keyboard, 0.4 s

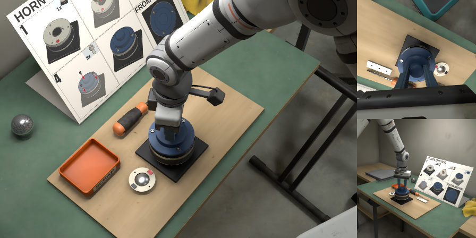R -9 904 552, 0 100 0, -16 0 -99, 32. Camera 1014, 1 84 54, 100 -1 0

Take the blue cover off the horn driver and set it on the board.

> d4 r20 w5 x32
